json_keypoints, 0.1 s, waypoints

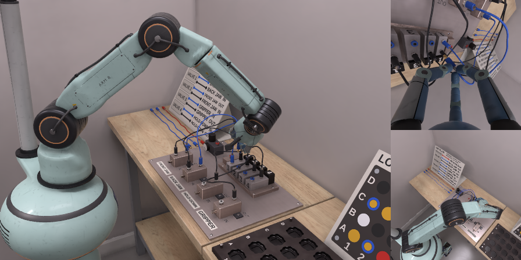R 509 -179 161, 31 68 -67, 25 62 74, 8, tips 0 -16 147, 8 5 147, -9 4 147. Camera -279 -1015 755, 53 73 -44, 81 -59 -2
{"arm": {"points": [471.6, -260.4, 241.1, 505.1, -187.7, 150.6, 512.2, -170.6, 171.2], "thumb": [0.0, -16.0, 146.9], "index": [8.0, 4.6, 146.7], "middle": [-9.5, 4.2, 147.4]}}

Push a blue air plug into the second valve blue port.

{"arm": {"points": [469.1, -260.7, 226.3, 505.6, -186.7, 138.2, 511.7, -170.8, 157.9], "thumb": [0.0, -16.7, 146.8], "index": [6.0, 3.7, 145.7], "middle": [-6.7, 4.0, 146.3]}}
